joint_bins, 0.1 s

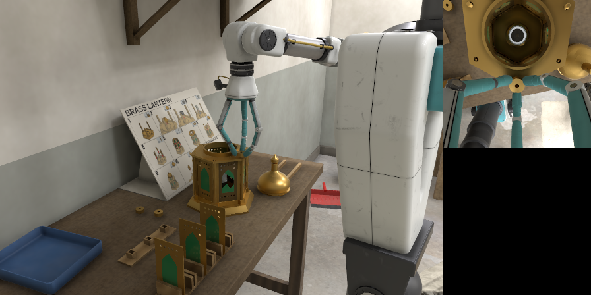R joints 82 64 -73 135 92 -99 -166, 440 -244 178, 0 0 -100, -56 -83 0, 18, tips 0 -15 199, 12 9 199, -14 8 200. Torso joints 353. Base. Camera -82 499 511, 59 -74 -33, -79 -62 -1

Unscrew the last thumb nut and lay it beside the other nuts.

128 128 128 128 128 128 130 4 128 125 129 132 129 130 125 130 129 128 128 128 128
